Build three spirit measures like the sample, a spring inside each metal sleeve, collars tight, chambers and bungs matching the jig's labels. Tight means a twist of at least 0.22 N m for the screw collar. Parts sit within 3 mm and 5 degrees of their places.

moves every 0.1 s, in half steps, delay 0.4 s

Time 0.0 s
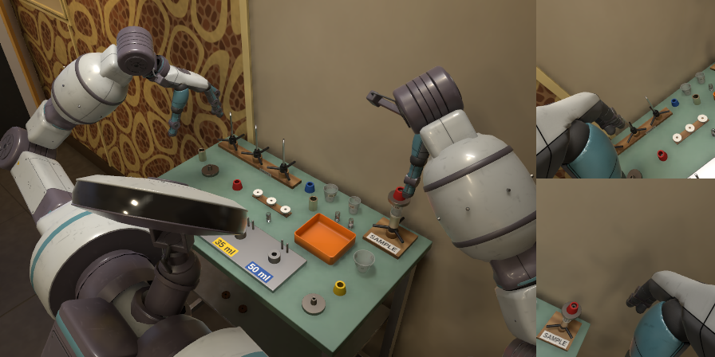C539 R579651435500600501575499566119t521487652i530630654m506630655e600667336 L449669514500600499425499434119t521514652i530370654m506370654e338682500

hold
R500498500
R500496500 L500502500
R500490500e498494501 Le500500500
R500486500e498488501 Le500498497
R499480498e497482500 Le500498497
R499476498e496478498 Le500500497
R498472501e496474498 L500502500e500502497
R498470501e496472501 Le500500497
R500468500e496472501 Le499500496
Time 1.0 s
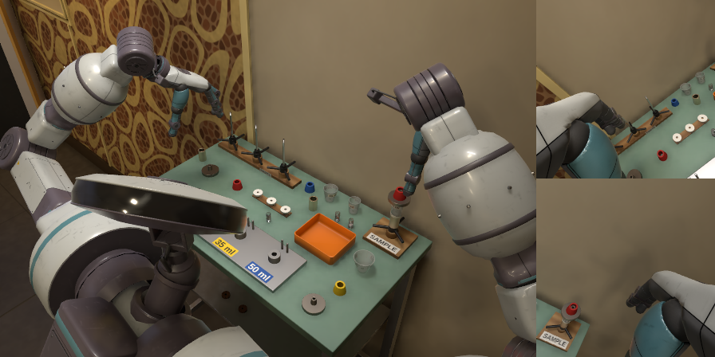C539 R579649435500600501575500566119t521487652i530630654m506630655e600665336 L449669514500600499425499434119t521514652i530370654m506370654e338682500

R500464500e494466499 Le501500494
R500458500e495460497 Le502500493
R500458500e495460497 L500502500e502502493
R500456500e494460499 Le501502492
R500454500e494460499 Le501500492
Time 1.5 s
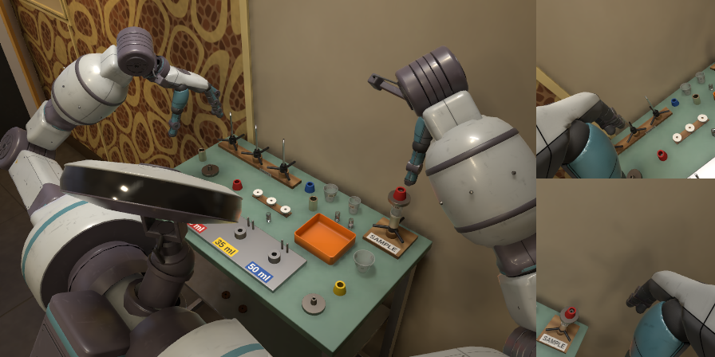C539 R578642435500600500575500566119t521487652i530630654m506630655e599659336 L449669514500600499424499434119t521514652i530370654m506370654e337682499

R500452500e494460502 L501502502e501500492
R500456500e495464504 Le501502492
R500460500502500499500e496466501 L500500500e502500490
R500460500e494464499 Le501500489
R499458498e494462499 Le503500487
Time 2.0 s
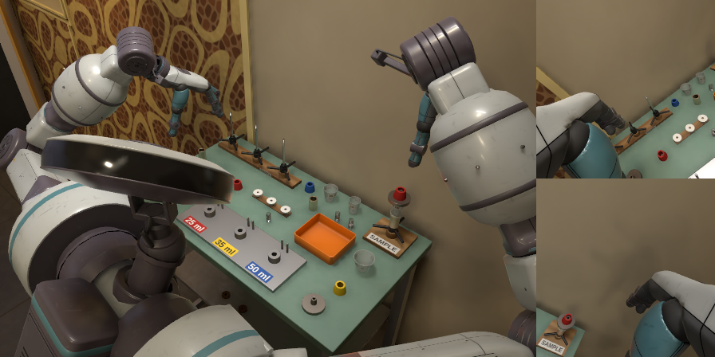C539 R578630435500600501575499566119t521487652i530630654m506630655e597648336 L449669514500600499425500434119t521514652i530370654m506370654e338682497

R499458498e494462502 Le501498486
R500458500e494462499 Le500498484
R501460502e494462499 Le500498484
R500462500e494464499 Le500498484
R500466500e493466501 Le500496484
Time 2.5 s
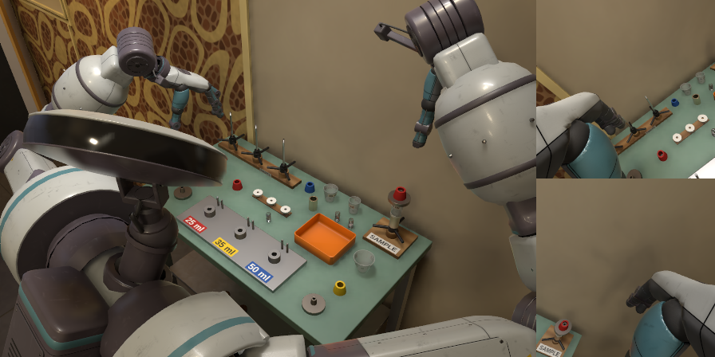C539 R578620434501600501575499566119t521487652i530630654m506630655e596639336 L449669514500600499424499434119t521514652i530370654m506370654e338683495

R500464500e493466501 L500500500e500494482
R500464500e493466498 Le499492480
R500468500e492466496 Le498492478
R500474500e492470494 L500500500e498492478
R500478500e492474496 L500498500e500492482
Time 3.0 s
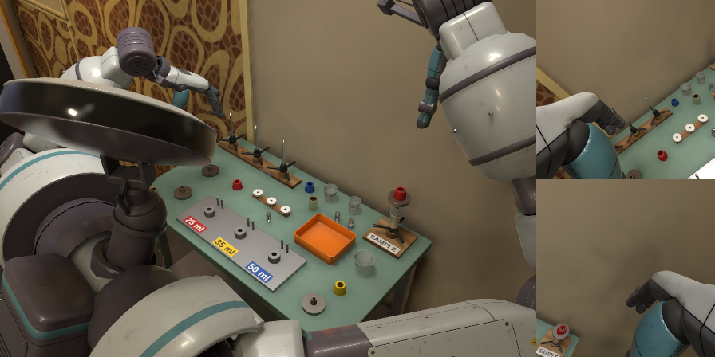C539 R578611434500600501575499566119t521487652i530630654m506630655e594630337 L449669514500600499425499434119t521514652i530370654m506370654e338682491

R501482502e493482498 L500498500e500494487
R501488502e496488501 Le501494492
R501490502
R500492500500500500500
R500498500
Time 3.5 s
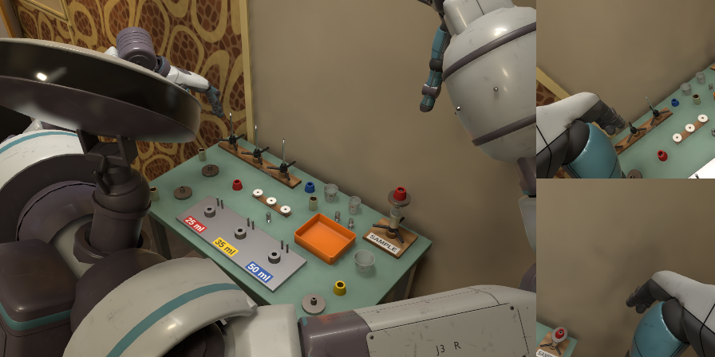C539 R578602434501600501575499566119t521487652i530630654m506630655e593622336 L449669514500600499424499434119t521514652i530370654m506370654e337680486

R500498500
hold
hold
hold
Li498500500m500515500
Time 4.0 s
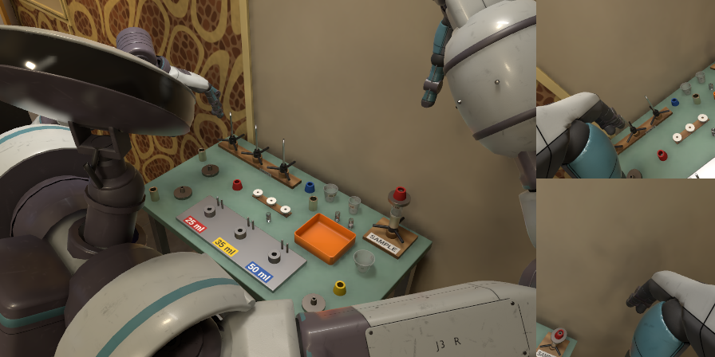C539 R579600435500600501575499566119t521487652i530630654m506630655e592620336 L449669514500600499424499434119t521514652i530370654m506370654e337680484

Li495500500m500548488
Li493500499m502569459
Li494500499m503556442
Lm503527453
hold
Lm500501493
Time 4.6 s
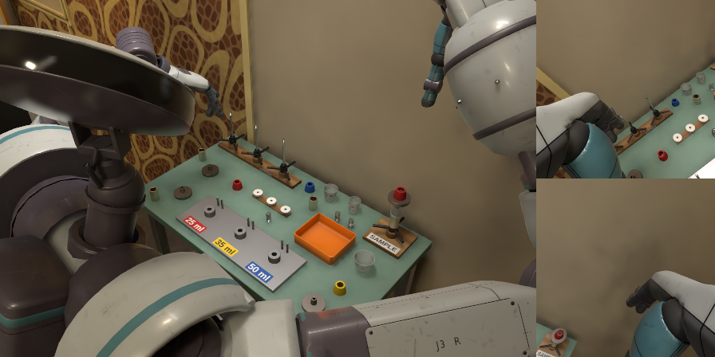C539 R579600435500600501575499566119t521487652i530630654m506630655e592620336 L449669514500600499424499434113t521514652i528371654m506389653e337680485

hold
hold
L509482511500498500500t500499500i499507502
L522470526500496500500t500496501i500512502
L541474549500494500500t500493501i500514501
L555494566500492500500t500490501i500512500e514424543
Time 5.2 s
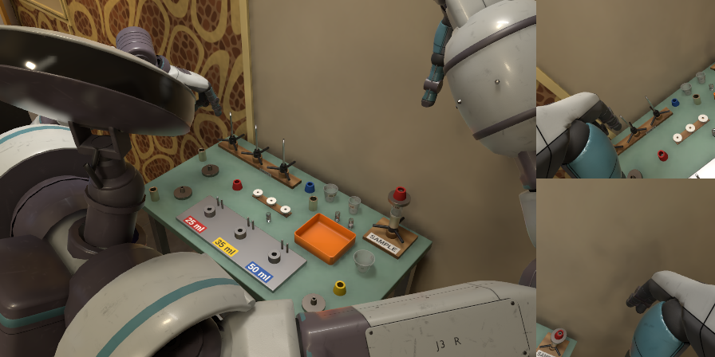C539 R579600435500600501575499566119t521487652i530630654m506630655e592620336 L449669514500600499424500434086t521514652i522371653m509445593e337680485

L561510577500492500500t500489501i500510500e523434541
L562520578502492499500t500489500i500510500e528444537
R500504500498500501500 L560530575500490497500t500489500i500511500
L558532574500490497500t500489500i500511500
L559540571500492497500t500489500i500511500
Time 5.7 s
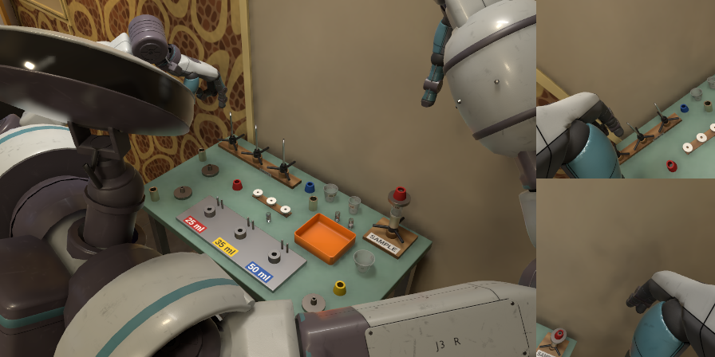C539 R579600435500600501575499566119t521487652i530630654m506630655e592620336 L457665523499600499427499432071t522507653i522386654m508445593e339666493

L559546571503492497500t499489500i500511500
L558552567504492499500t500490500i501511500
L555556563503492500500t500490500i501511501
L545556551502494499500t500490500i501511501
L533554540502496499500t500490500i500504500
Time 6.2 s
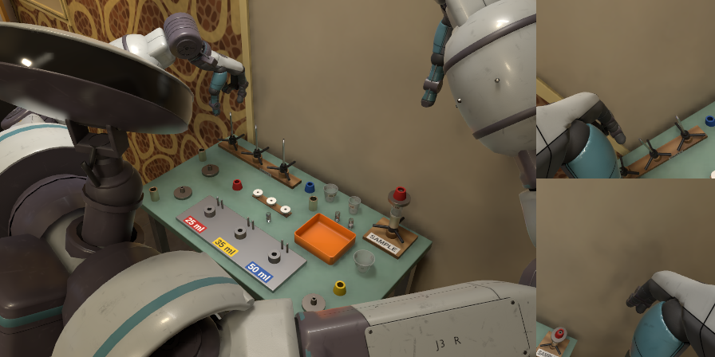C539 R578600435500600500575500566119t521487652i530630654m506630655e592620336 L471672541499600498433498426045t522490653i522403654m508445593e352663501

L519546523t500490500i501504500
R499498498 L510536510
L504520502t500495499i501510498m500500499
Lt500499500i500501500m500501500
L501502502t500497500m500500501
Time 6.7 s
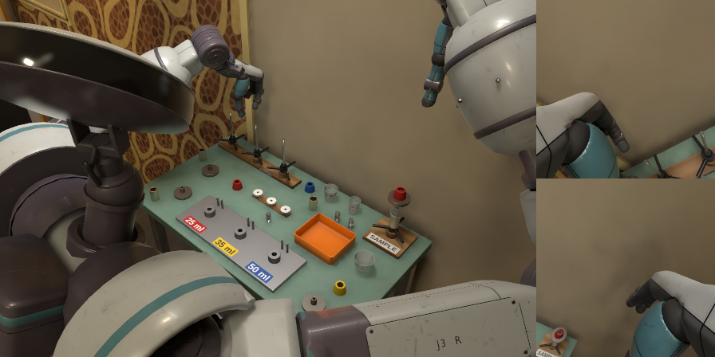C539 R579600435500600500575500566119t521487652i530630654m506630655e592620336 L483685556499600498437498422022t521474653i523418655m508445593e366673503

Lt500496499i500501499m500501500
Lt500497500i500498500m500499500
hold
L500500497500498500500
L505510493
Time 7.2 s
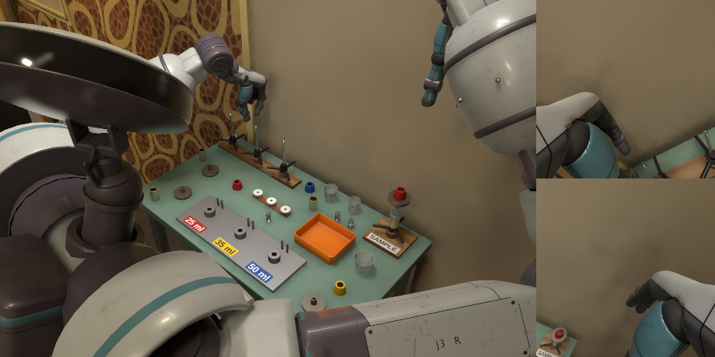C539 R579600435500600501575500566119t521487652i530630654m506630655e592620335 L485690557499600499437499422013t522467653i524422655m509446593e367676503

L512522490m500501500
L512538490
L509546492
L503546497
L502536499
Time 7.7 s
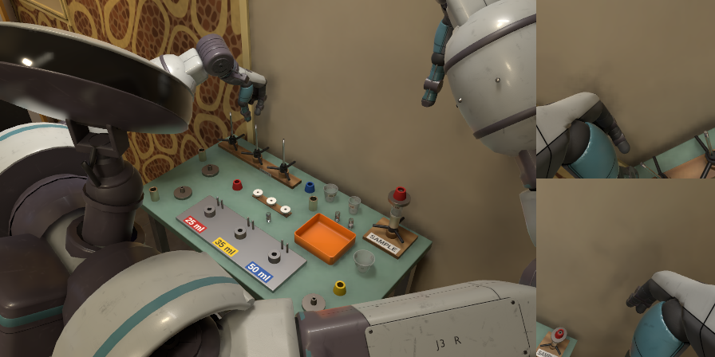C539 R579600435500600501575500566119t521487652i530630654m506630655e592620335 L485691557499600499438499422011t522464653i524420655m509445593e367676502

L500526500
L500518500
L500508500
hold
Lt500498500i500501500
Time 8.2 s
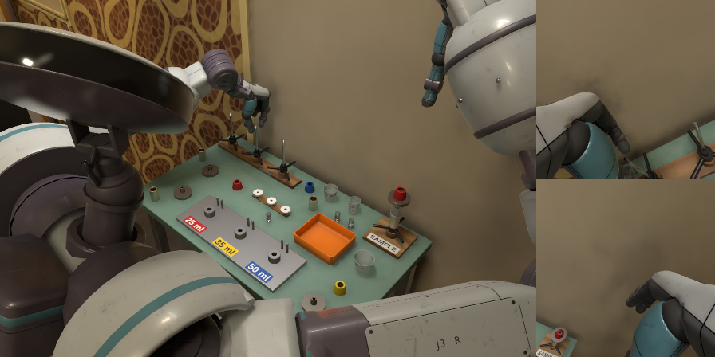C539 R579600435500600501575500566119t521487652i530630654m506630655e592620335 L487701555499600499438498422011t522464653i524420655m509446593e367680500

Lt500495500i500505500
hold
Lt499495500i500505500
Lt500496500i501505500
Lt500496500i501505500
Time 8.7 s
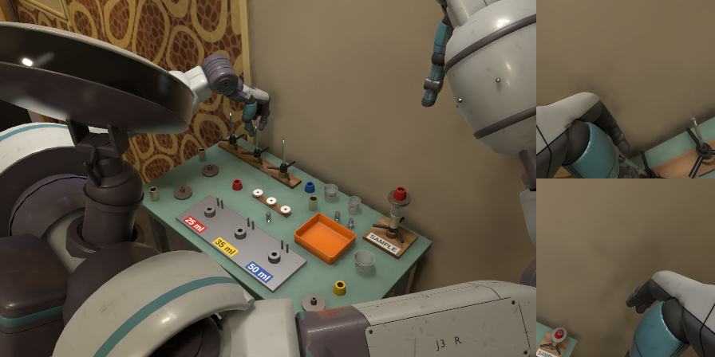C539 R579600435500600501575500566119t521487652i530630654m506630655e592620335 L487703555499600499438499422010t522463653i524420655m509446593e367681500

Lt500495500i501505500
Lt500495500i501505500
Lt499495500i500505500
Lt500499499i500502499
Lt500496498i500505498m500500498
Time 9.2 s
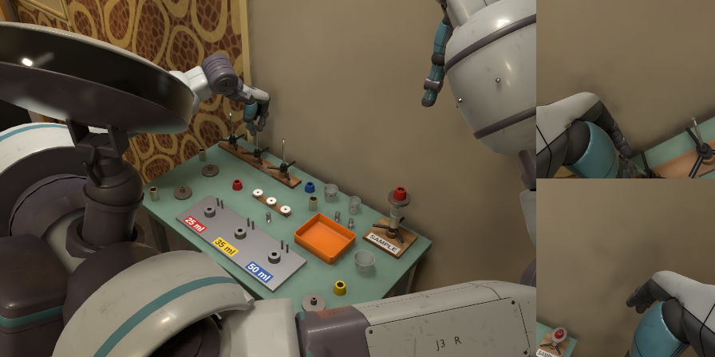C539 R579600435500600501575500566119t521487652i530630654m506630655e592620335 L487703555499600499438499422000t522456653i525429655m509446593e367681500

Lt501494497i501506497m500501496
hold
Lt501493498m500500496
Lm500500496
Lt501494499m500500496
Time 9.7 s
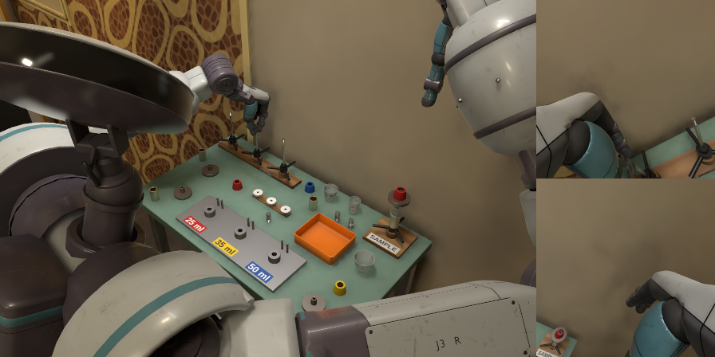C539 R579600435500600501575500566119t521487652i530630654m506630655e592620335 L487703555499600499438499422000t521454653i525432655m509446592e367681500

Lm500500496
hold
L499488498m500500496
L499464496500502500500
L499446486500510500500
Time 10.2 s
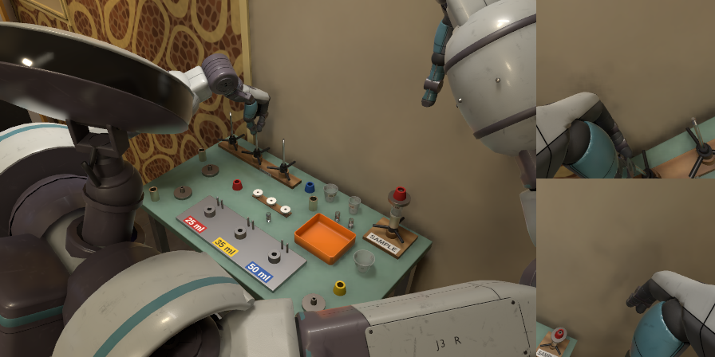C539 R579600435500600501575500566119t521487652i530630654m506630655e592620335 L487703555499600499438499422000t521453653i525432655m509447585e367681500

L497448468500524500500m500498498
L495462453500534500500
L494474445500538500500
L493484444499540498500
L493488444497540500500
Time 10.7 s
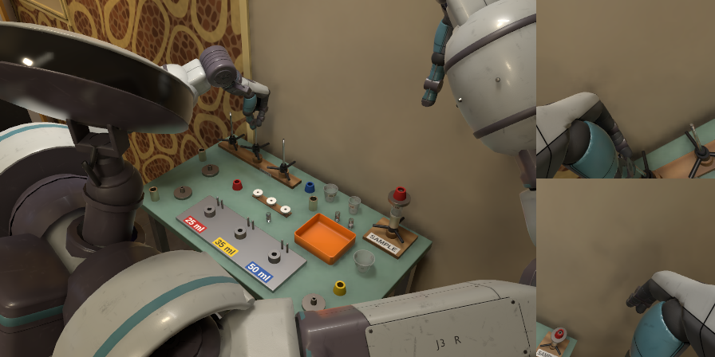C539 R579600435500600500575500566119t521487652i530630654m506630655e592620336 L487696553499600499434499425000t521453653i525432655m509446581e367679501

L494492445497540500500
L495492444497542500500
L494496445499542498500
L494496445499540498500
L494496445497540500500
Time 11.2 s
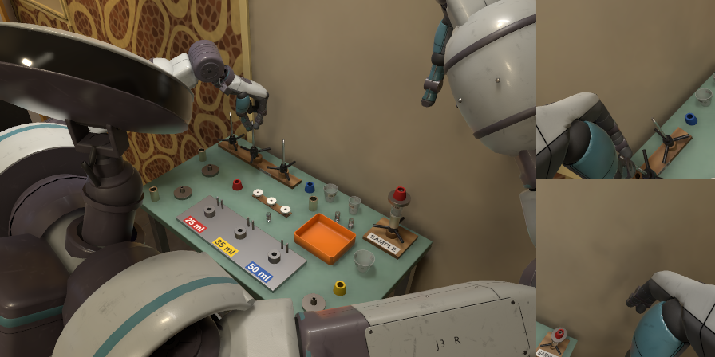C539 R579600435500600501575500566119t521487652i530630654m506630655e592620335 L485690540499600500413499450000t521453653i525432655m509444580e359674500

L494498445497540500500
L494498445497540500500
L495500444498540501500
L494500445498540501500
L494502445498540501500
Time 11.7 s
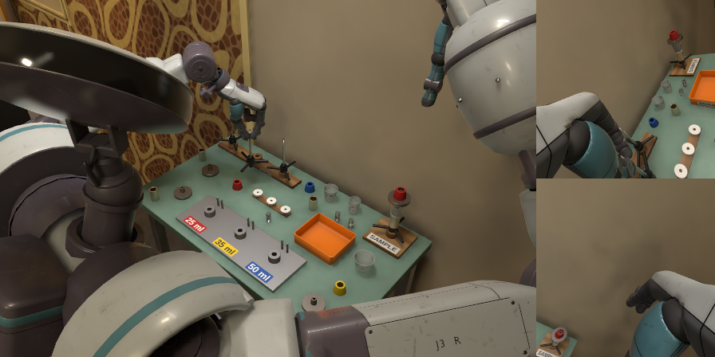C539 R579600435500600501575500566119t521487652i530630654m506630655e592620335 L483689526499600500401499483000t521453653i525432655m509444580e354671499

L494502445497540500500
L495502444497540500500
L495502444497540500500
L495502444498540501500
L494504445498540501500
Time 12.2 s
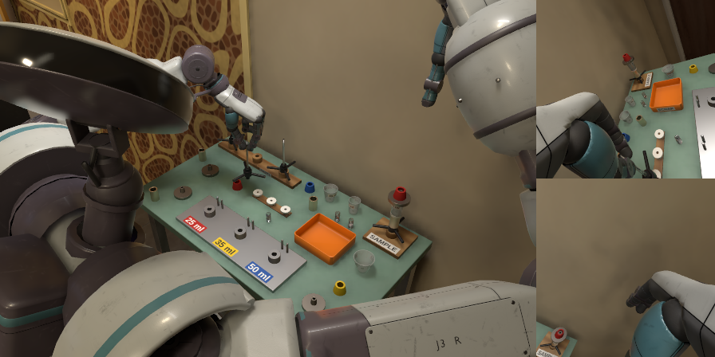C539 R579600435500600501575500566119t521487652i530630654m506630655e592620336 L482689514499600500401499514000t521453653i525432655m509444580e353671499

L495504444498540501500
L495506444498540501500
L495506444498542501500
L494508445498542501500
L494508445498540501500
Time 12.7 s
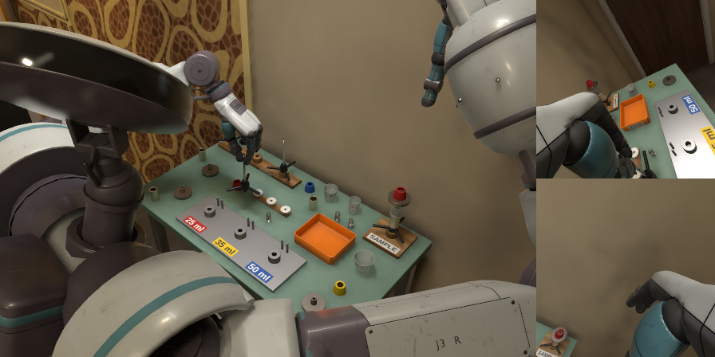C539 R579600435500600500575500566119t521487652i530630654m506630655e592620336 L480689498500600500413500550000t521453653i525432655m509444580e356673499

L495510444498540501500
L495512444498540501500
L496514449498538501500
L496514454498532501500
L498514466498524501500
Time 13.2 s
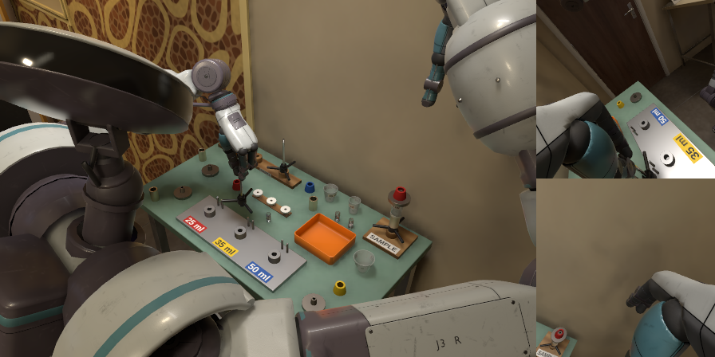C539 R579600435500600500575500566119t521487652i530630654m506630655e592620336 L478691484500600500436500577000t521453653i525432655m509444580e362677500

L498516476500518500500
L499516486500512500500
Lt502494498
L499502498498500501500
hold
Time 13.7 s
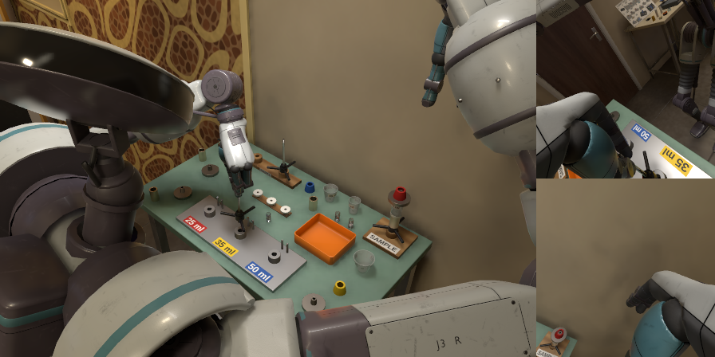C539 R579600435500600500575500566119t521487652i530630654m506630655e592620336 L477694473500600500460500592000t521453653i525432655m509444580e369682500

hold
hold
L500504497500496500500
L501508494500490500500
L501510494500488500500
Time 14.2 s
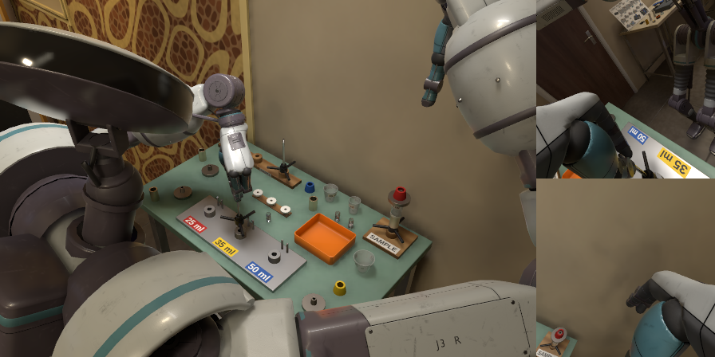C539 R579600435500600501575500566119t521487652i530630654m506630655e592620336 L477696472499600499463500593000t522453653i525432655m509444580e370683500

L500510497
L499512498
L500512500
L500512500
L500512500
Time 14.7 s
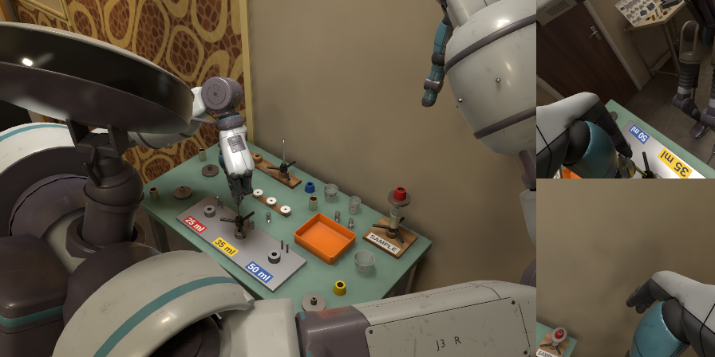C539 R579600435500600501575500566119t521487652i530630654m506630655e592620335 L477697471499600499457500590000t522453653i525432655m509444580e368683499

L500514500
L500512500
L500512500
L500508500
hold
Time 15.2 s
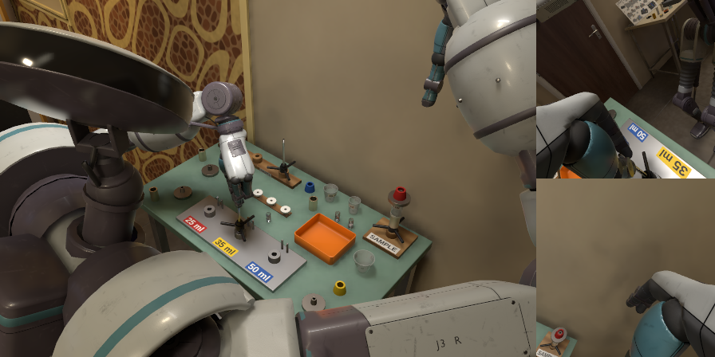C539 R579600435500600501575500566119t521487652i530630654m506630655e592620335 L477700471499600499457500590000t522453653i525432655m509444580e367684498

L500500500
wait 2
L500502500t501496499i500504499
Lt500499500i500501500
Lt500501500i500499500
L500500500
Lt500501500i500499500
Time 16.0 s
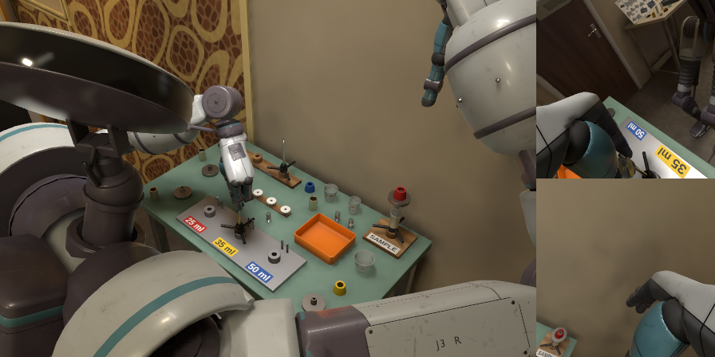C539 R579600435500600501575500566119t521487652i530630654m506630655e592620335 L477703471499600499457500590000t522453653i525432655m509444580e366685497

Lt500501500i500499500
Lt500504500i499496500
L500494500t500508500i499492500m500501504
L503474503500496500500t501508500i499491500m500500505
L505454509500492500500t500506500m500501505
L508450522500480500500m500503506
L514460535500470500500m500502506
L517470543500462500500
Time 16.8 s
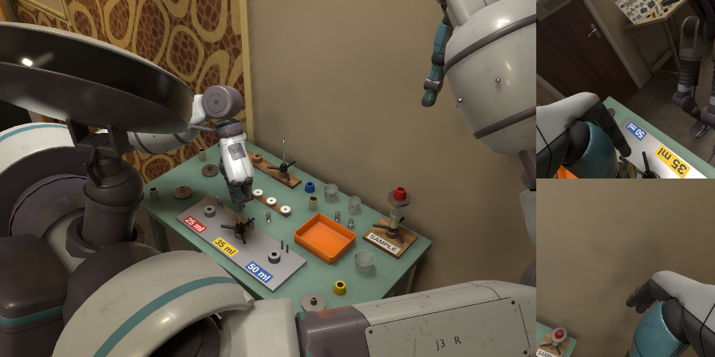C539 R579600435500600501575500566119t521487652i530630654m506630655e592620336 L477702471499600499457500590004t521460653i524425655m509445582e366685497

L519480544500462500500m500500503
L519484544502462499500m500499502
L519486544502462499500m500499502
L517488543502462499500
L517490543502462499500m500499501
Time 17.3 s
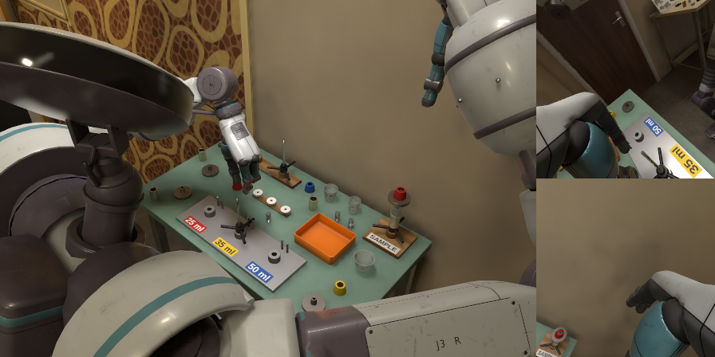C539 R579600435500600501575500566119t521487652i530630654m506630655e592620335 L480692478499600499438500578010t521464653i523420655m509447590e366681500

L517492543502462499500m500499501
L519492544502462499500
L519494544502462499500
L517494543502462499500
L519494542502462499500
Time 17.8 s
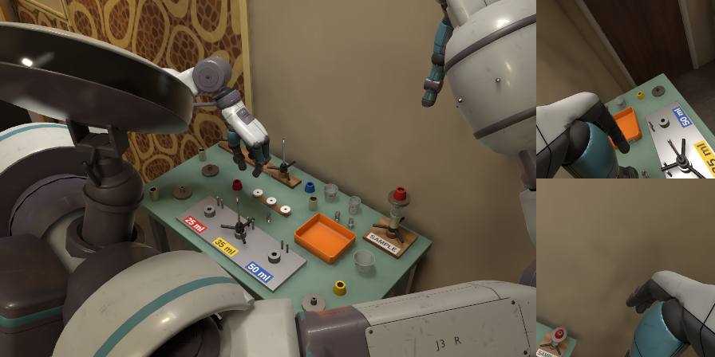C539 R579600435500600501575500566119t521487652i530630654m506630655e592620335 L485689489499600499416499554011t521464653i523420655m509446592e363677500

L519494542502462499500
L520496543502462499500
L519496544502462499500
L517498543502460499500
L517498543502460499500
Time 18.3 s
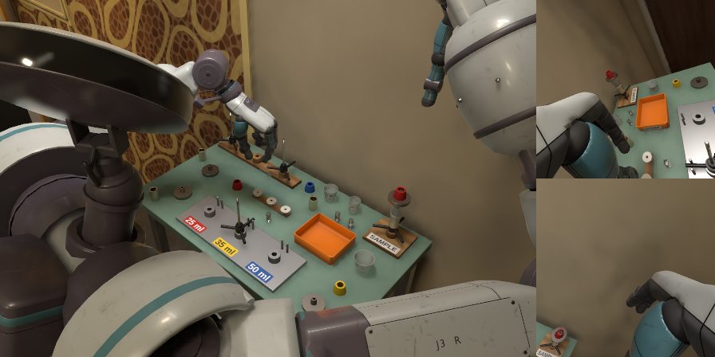C539 R579600435500600501575500566119t521487652i530630654m506630655e592620336 L490687500499600499403499523011t521464653i523420655m509446593e363676501

L519500542502462499500
L520498543501462502500
L520500543501462502500
L520500543503462500500
L517502543502462499500
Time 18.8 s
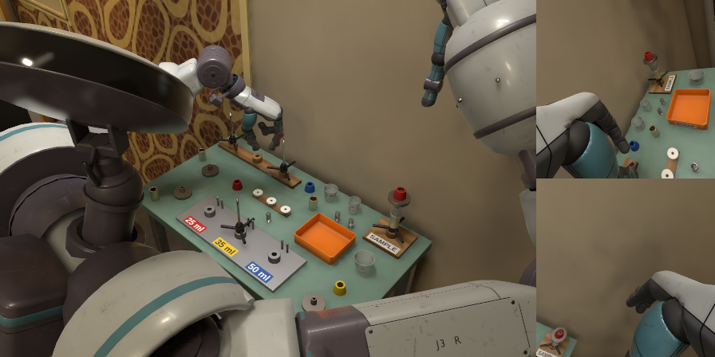C539 R579600435500600500575500566119t521487652i530630654m506630655e592620336 L494686510499600499400499493011t521464653i523420655m509446593e365676502

L517504543503462500500
L519504542503462500500
L519504542503462500500
L519508542501462502500
L519510542501462502500
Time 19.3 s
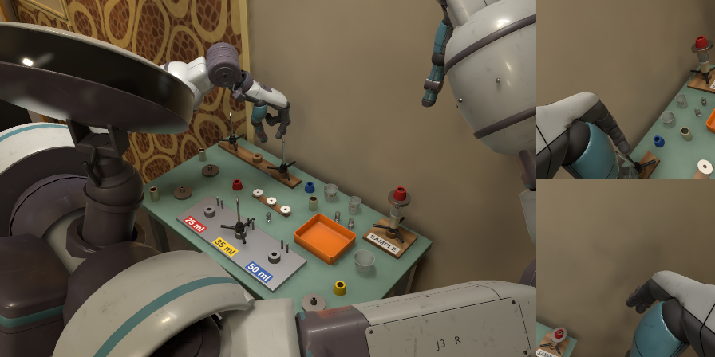C539 R579600435500600500575500566119t521487652i530630654m506630655e592620336 L499686522499600498410499457011t521464653i523420655m509446593e371678503

L516512538501466502500
L514512530503474500500
L509514521503482500500
L506516513503486500500
hold
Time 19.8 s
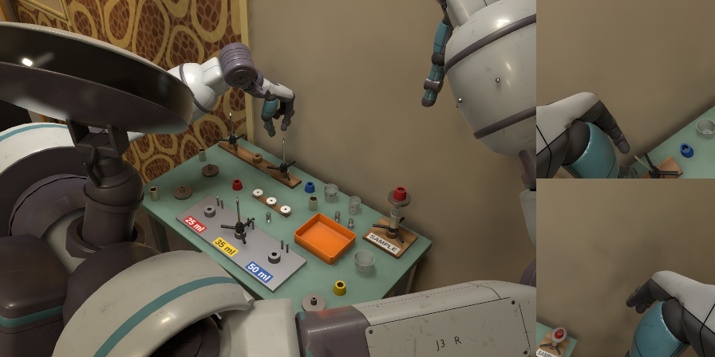C539 R579600435500600500575500566119t521487652i530630654m506630655e592620336 L504688533499600498428498430011t521464653i523420655m509446593e381681504

hold
L500500500
hold
hold
L506512495
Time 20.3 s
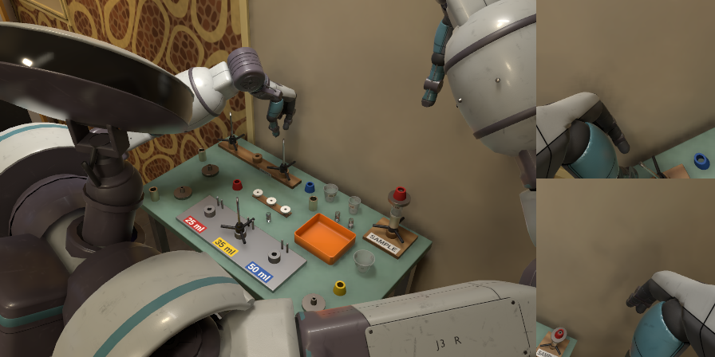C539 R579600435500600501575500566119t521487652i530630654m506630655e592620336 L506691537499600499438499421011t521464653i523420655m509446593e385683504

L512524490498502501500
L512538490
L507542496
L503540497
L500532500
L500522500
L500516500
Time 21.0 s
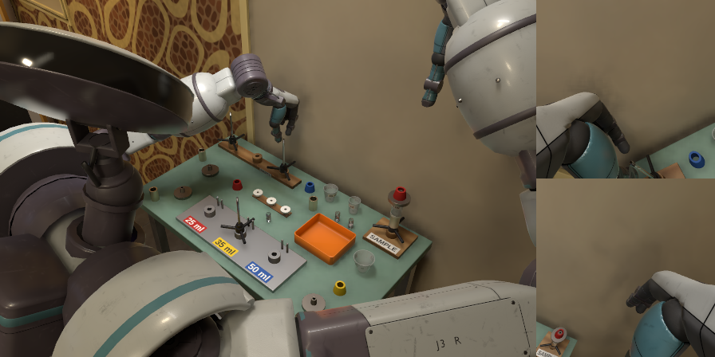C539 R579600435500600501575500566119t521487652i530630654m506630655e592620335 L508696536499600499437498422011t521464653i523420655m509446593e386685503

hold
L500504500
hold
Lt500497500i500503500
Lt500496500i500504500
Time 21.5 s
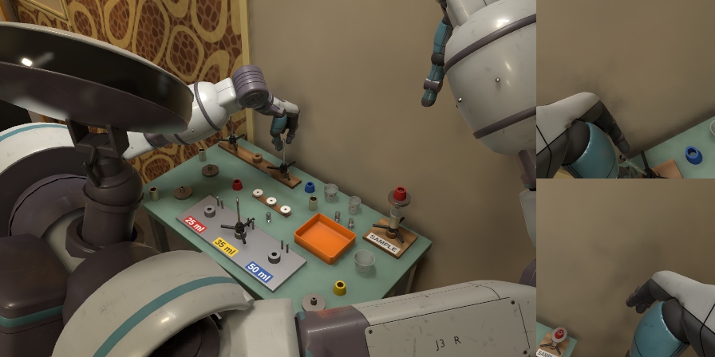C539 R579600435500600501575500566119t521487652i530630654m506630655e592620335 L508703536499600499437498422011t521464653i523420655m509446593e385688501

Lt500496500i500504500
Lt500496500i500505500
Lt500496500i500505500
Lt500496500i501505500
Lt500496500i501505500
Lt500496500i501505500
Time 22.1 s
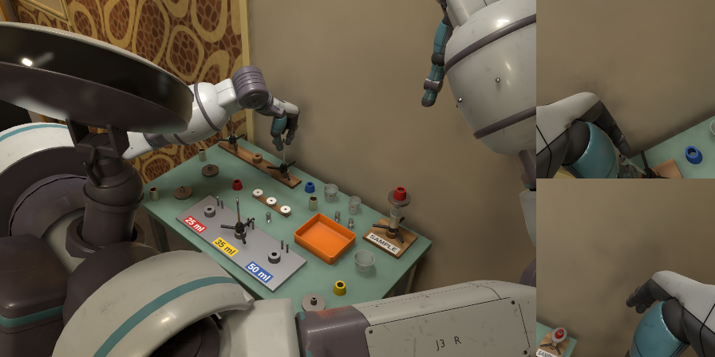C539 R579600435500600501575500566119t521487652i530630654m506630655e592620335 L508703536499600499437498422006t521460653i524424655m509446593e385688501

Lt500496500i500505500
Lt500501500i500502500
Lt500497499i500504499m500500499
Lt501494498i501506497m500501496
Lt501493498
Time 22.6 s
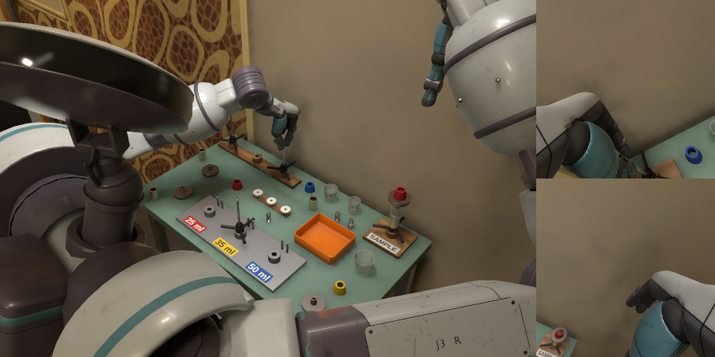C539 R579600435500600501575500566119t521487652i530630654m506630655e592620335 L508703536499600499437498422000t521455653i525431655m509446593e385688501

Lt501492498i501506498m500500496
Lm500500496
Lm500500496
Li501507498m500500496
L500498500
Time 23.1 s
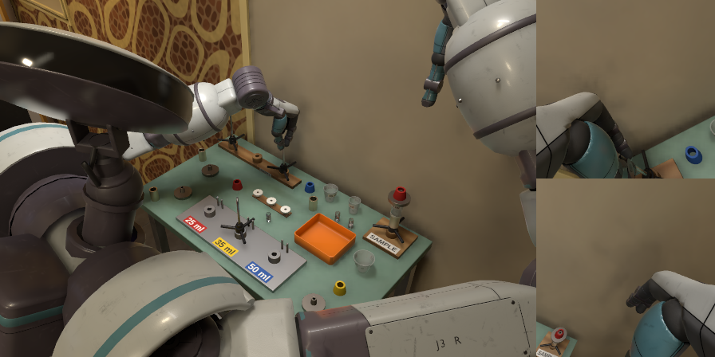C539 R579600435500600501575500566119t521487652i530630654m506630655e592620335 L508703536499600499437498422000t521454653i525433655m509446590e385688501

L500488500m500500496
L500476500
L500458500
L500448500m500499498
L500450500
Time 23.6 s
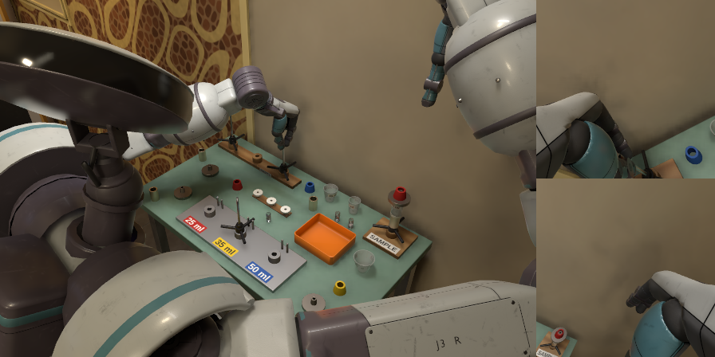C539 R579600435500600501575500566119t521487652i530630654m506630655e592620335 L508703536499600499437498422000t521454653i525432655m509446584e385688501

L500460500
L500478500
hold
L500500500
hold
